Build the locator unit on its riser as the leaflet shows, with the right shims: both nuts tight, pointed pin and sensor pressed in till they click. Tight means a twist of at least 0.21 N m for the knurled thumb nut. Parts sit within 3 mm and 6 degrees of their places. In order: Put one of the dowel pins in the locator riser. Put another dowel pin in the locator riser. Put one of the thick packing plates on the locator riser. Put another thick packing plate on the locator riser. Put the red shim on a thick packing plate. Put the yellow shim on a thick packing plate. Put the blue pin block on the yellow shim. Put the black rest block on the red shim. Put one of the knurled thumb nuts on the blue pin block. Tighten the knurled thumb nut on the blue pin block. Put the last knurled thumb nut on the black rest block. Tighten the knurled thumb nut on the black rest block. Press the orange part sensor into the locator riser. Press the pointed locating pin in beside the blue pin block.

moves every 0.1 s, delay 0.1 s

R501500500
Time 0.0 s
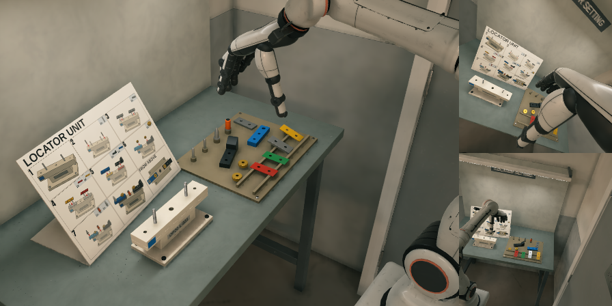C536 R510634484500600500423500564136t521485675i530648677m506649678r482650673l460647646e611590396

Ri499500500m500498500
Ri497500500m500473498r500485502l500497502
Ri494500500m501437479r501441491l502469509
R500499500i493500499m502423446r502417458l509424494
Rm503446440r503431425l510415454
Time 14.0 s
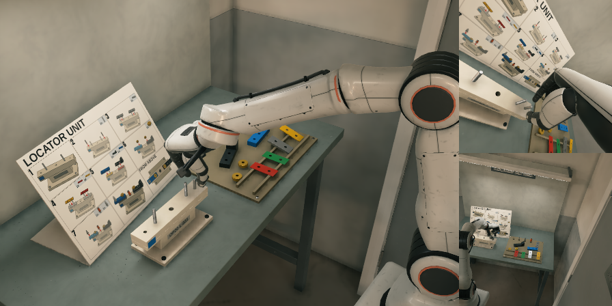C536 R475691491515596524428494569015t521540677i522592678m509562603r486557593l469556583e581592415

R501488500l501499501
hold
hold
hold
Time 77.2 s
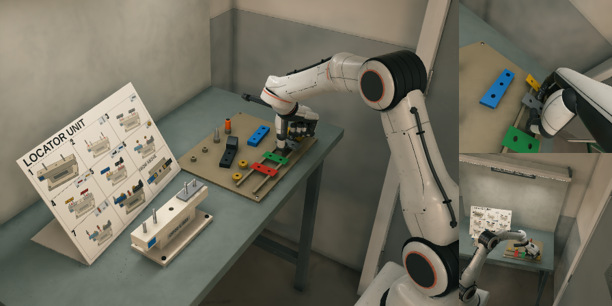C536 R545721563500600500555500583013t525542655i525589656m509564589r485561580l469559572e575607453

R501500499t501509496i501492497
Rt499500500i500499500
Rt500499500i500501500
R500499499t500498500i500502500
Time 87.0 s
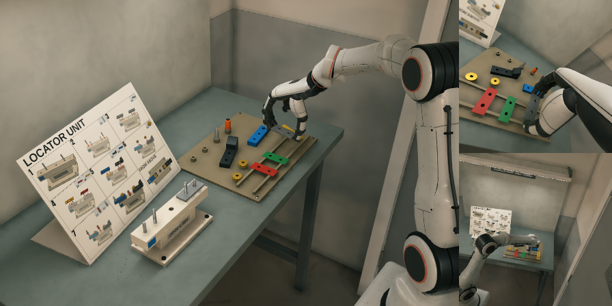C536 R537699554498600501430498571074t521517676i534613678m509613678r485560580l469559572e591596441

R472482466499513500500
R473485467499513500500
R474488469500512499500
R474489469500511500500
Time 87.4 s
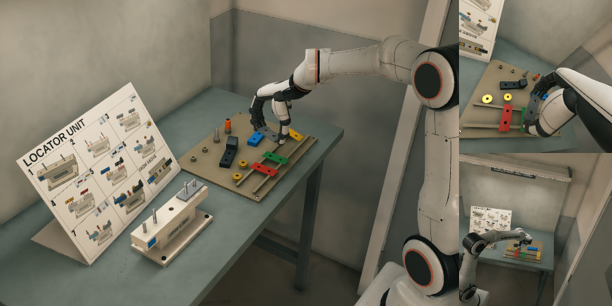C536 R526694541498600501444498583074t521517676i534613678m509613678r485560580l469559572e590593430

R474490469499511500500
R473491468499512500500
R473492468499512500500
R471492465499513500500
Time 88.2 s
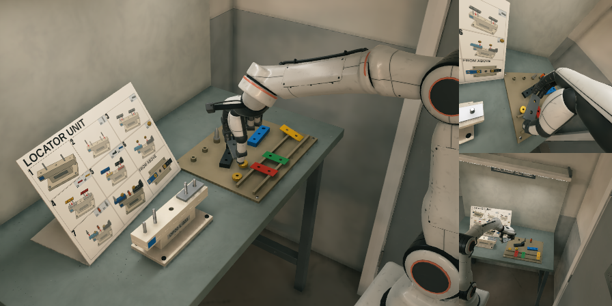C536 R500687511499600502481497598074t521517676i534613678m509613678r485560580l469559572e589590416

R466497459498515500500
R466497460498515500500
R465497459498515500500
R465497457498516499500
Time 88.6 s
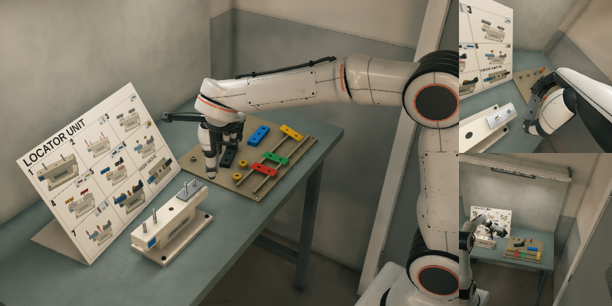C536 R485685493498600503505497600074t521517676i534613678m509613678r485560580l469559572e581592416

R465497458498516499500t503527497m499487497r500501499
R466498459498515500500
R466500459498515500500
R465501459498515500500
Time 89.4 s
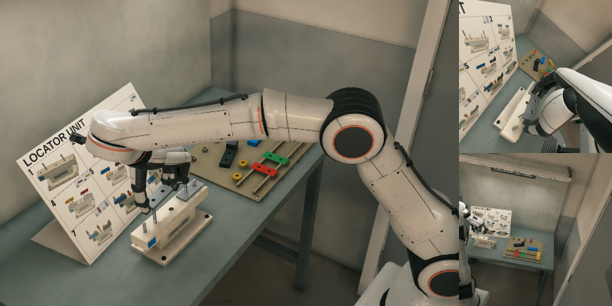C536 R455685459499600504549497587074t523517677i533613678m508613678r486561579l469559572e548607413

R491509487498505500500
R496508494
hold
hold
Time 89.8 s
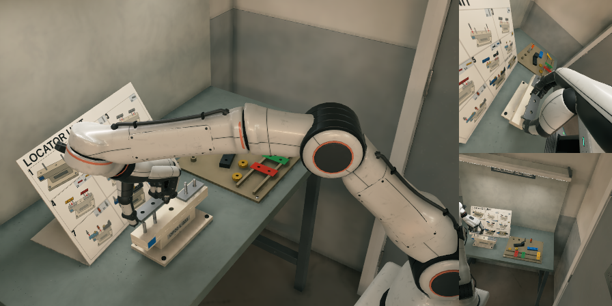C536 R451688454500600503555498584074t522518677i533613678m509613678r486561579l469559572e540613412

hold
R502499500
R502500500
R501501500
R500503499
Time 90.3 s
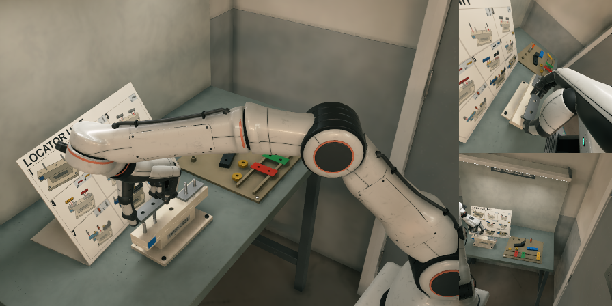C536 R451688454500600502555499584074t522518677i533613678m509613678r486561579l469559572e540613412

R500503499
R501503500
R502502501
R502502500
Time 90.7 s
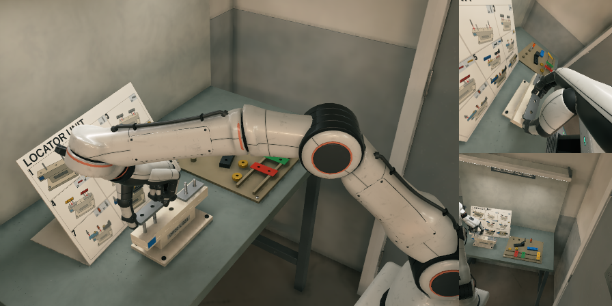C536 R451690454500600502555499584074t522518677i533613678m509613678r486561579l469559572e539613412

R501501500
R501501500
hold
hold
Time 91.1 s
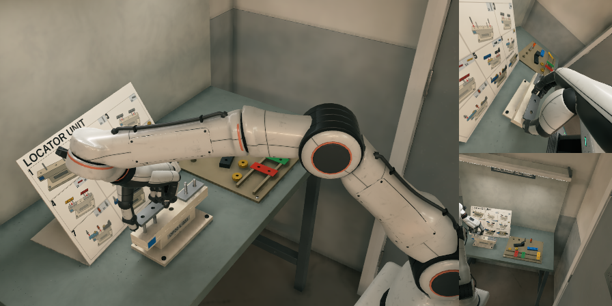C536 R451691454500600502555499584074t521518677i533613678m509613678r486561579l469559572e539613412

hold
hold
hold
R502498500
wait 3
R502500501
R501501501
R501502500
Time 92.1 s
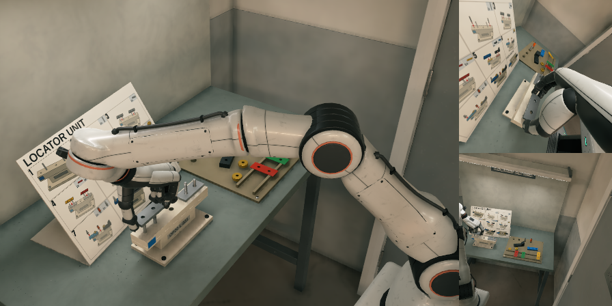C536 R451691454500600502554499584074t521518677i533613678m509613678r486561579l469559572e540613412

R501503500
R502503500
R502502501
R501501501
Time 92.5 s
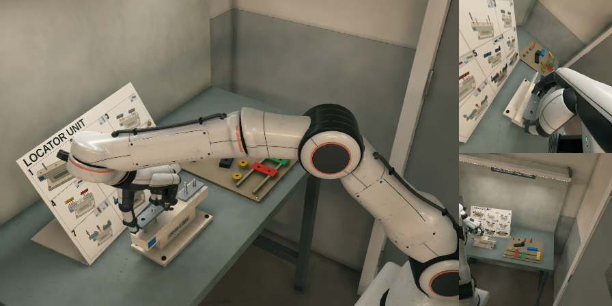C536 R451693454500600502555499584074t521518677i533613678m509613678r486561579l469559572e539614412

R501502500
R501501500
hold
hold
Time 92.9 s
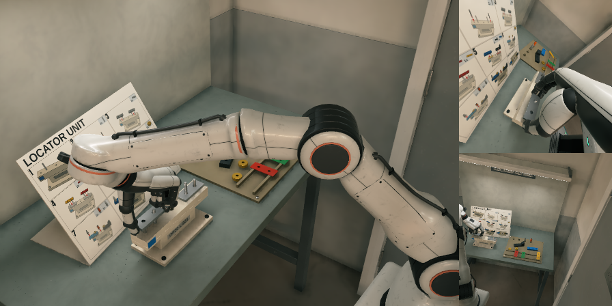C536 R451695454500600502555499584074t521518677i533613678m509613678r486561579l469559572e539614412

R501503501
R502507501
R501508501
R501506500
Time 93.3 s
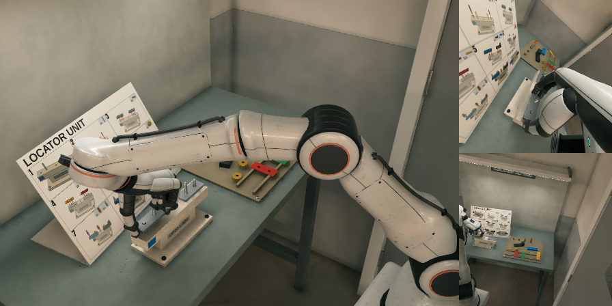C536 R451697454500600502555499584074t521518677i533613678m509613678r486561579l469559572e539614412

R501505500
R501503500
hold
hold
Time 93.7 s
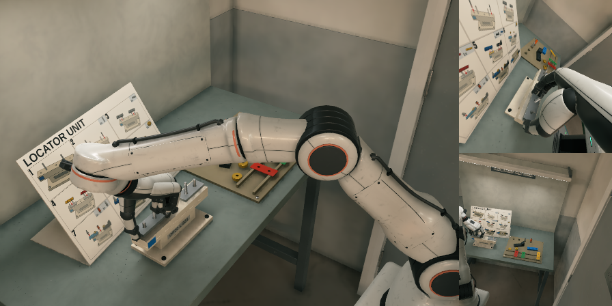C536 R451699454500600502555499584074t521518677i533613678m509613678r486561579l469559572e538615413

R501499500t501520498i500490499m500490498
Rt500507500i500497500m500496500
Rt500499500i500501500m500501500
Rt500499500m500501500
Rt500499500i500502500m500502500
R502499500t500499500i500502500m500502500
Rt500495500i500506500m500506500r500499502l500499502
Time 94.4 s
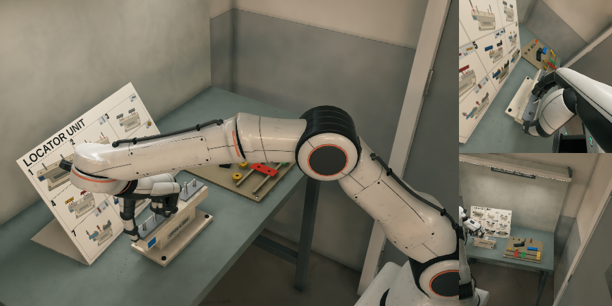C536 R451699454500600502555499584078t521515677i534614678m509615678r486561579l469559572e538615412

Rt501494500i500508500m500508500
Rr500497508l501497507
Rt501498500r500498506l501498505
Rl502497505
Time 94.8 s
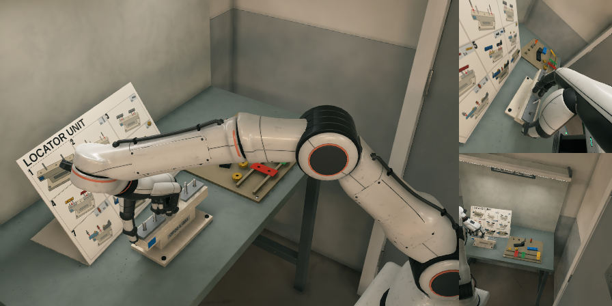C536 R451699454500600502555499584091t521510677i534622678m509622678r486559583l469557575e538614412

Rr500500503l501498504
R501498500r500500503
R502492500r500500503l501500503
R502485500t500501500r500500503
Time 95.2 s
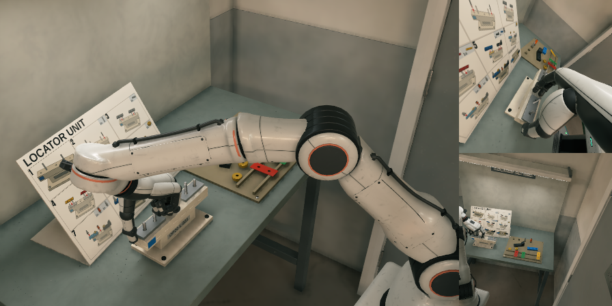C536 R451699454500600502555499584093t522509677i534623678m509623678r486558589l470554581e538614412

R502477500r500500503l500501502
R501473500r500500503
R501481500r500499502l500501501
hold
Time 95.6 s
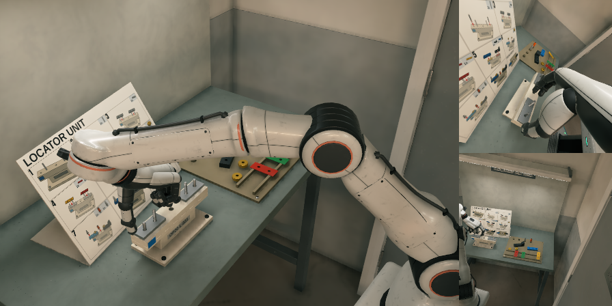C536 R451691454499600502555499584092t522510677i534623678m509623678r486558593l470555584e540613412

hold
hold
hold
Rt500497501i499504501m500493498
Rt500490501i495512501m498469486
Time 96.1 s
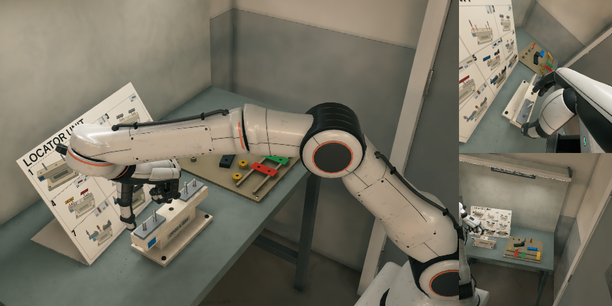C536 R451689454500600502555499584092t522510677i534623678m509623678r486557594l470555584e540613412

Rt500481500i492518500m499449460
Rt500479498i492515498m500451444
Ri493512497m505473447
Rm502491475
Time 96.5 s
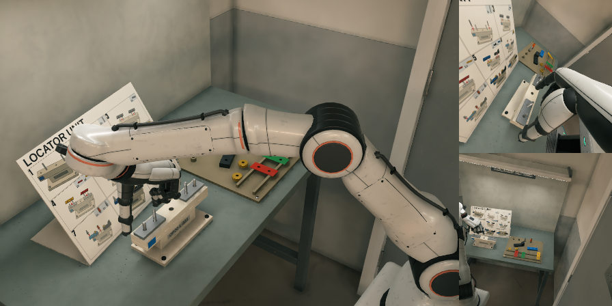C536 R451689454500600502555499584094t521490677i526642679m507571637r486557594l470555584e540613412

Rm500498488
Rm500500495
R503497502t500506501i500497501
R511491511t500512501i500492502
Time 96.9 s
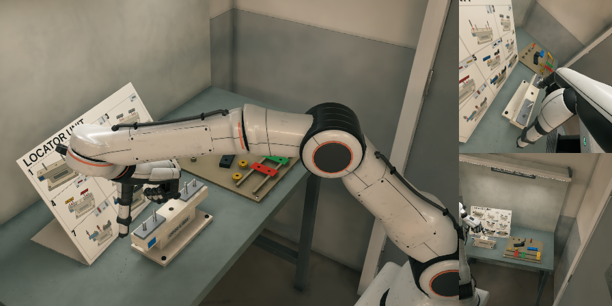C536 R451689454500600502555499584099t521485675i522648676m509562608r486557594l470555584e540613412

R521486522t500515501i500488502
R530486532500501500500t500512500i500490500
R535491537t500512500i500495498
R536495537t500512500
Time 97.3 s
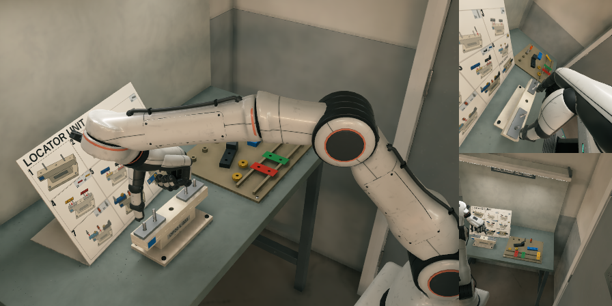C536 R459685463500600502555499584076t522501677i522633681m509562606r486557594l470555584e546608415

R536497536501500499500t499513500i499495499
R536499537t499511500i499490500
R536500538t500509498i499488500
R537502538t500509493i500488500
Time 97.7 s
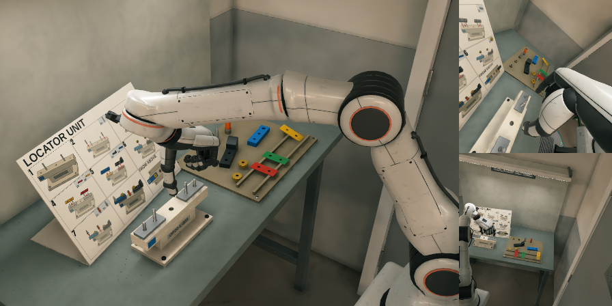C536 R474684479500600502555498584057t521516677i521626678m509562606r486557594l470555584e557601419

R538504538502500499500t501509486i500488494
R538506537t501507486i501488486
R537508537502501499500t500503492i502488480
R538510537t501506491i502491485
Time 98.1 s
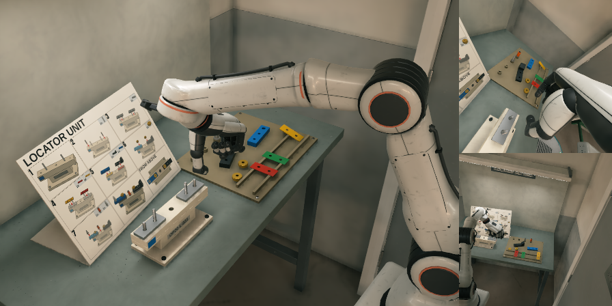C536 R490687496501600503554498584035t522528664i521607671m509562606r486557594l470555584e566597422

R537512536i501497495
R537515535501500499500t501504495i500499499
R536518535t502501498
R534522534502500499500t502500500
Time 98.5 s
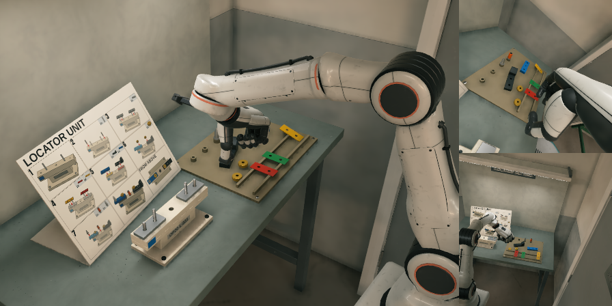C536 R505692512501600503555497584026t523534655i523600658m509562606r486557594l470555584e572596425

R532525532t500501500
R529531528502501499500t499500500
R524535524i500500499
R516533517502500499500
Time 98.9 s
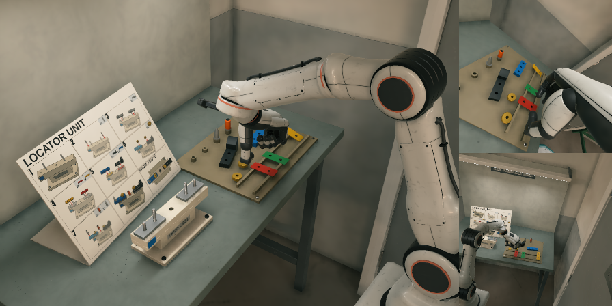C536 R519704526502600503555496583025t524534655i523599657m509562606r486557594l470555584e573597431

R509527509
R504515503
hold
hold
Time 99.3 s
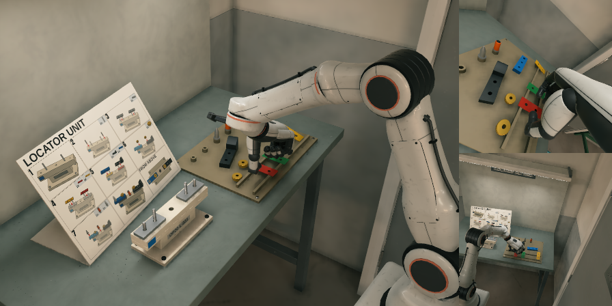C536 R524715531503600504555495583025t524534654i524599656m509562606r486557594l470555584e571599436

hold
R500500500
hold
R500502500
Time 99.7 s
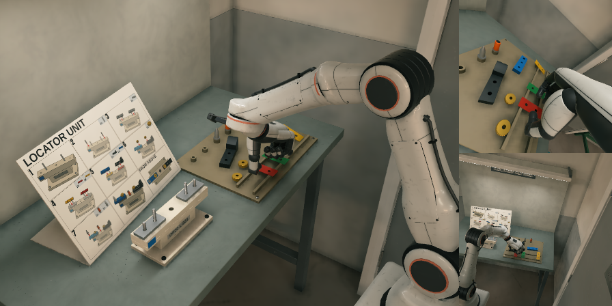C536 R524715531503600505555494583025t524534654i524599656m509562606r486557594l470555584e570599436

R499506500
R498511500
R499513500501500500500
R500511500
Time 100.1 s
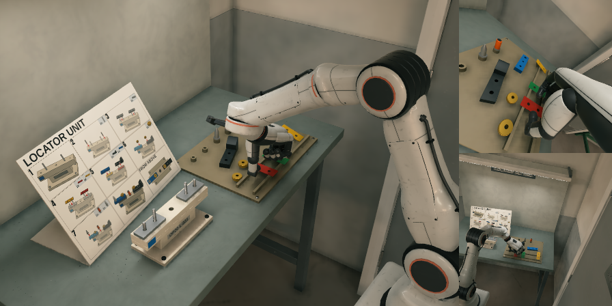C536 R523718531503600505555494583025t524534654i524599656m509562606r486557594l470555584e569600437

R501507500
R502504500
hold
R501499499
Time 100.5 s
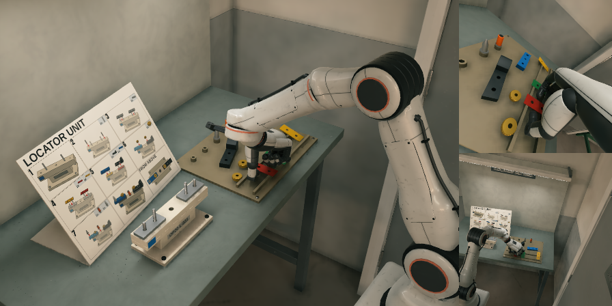C536 R523722532503600506555493583025t524534654i524599656m509562606r486557594l470555584e568602438

hold
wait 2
Rt500504500i500498500
Rt500506500i500495500
hold
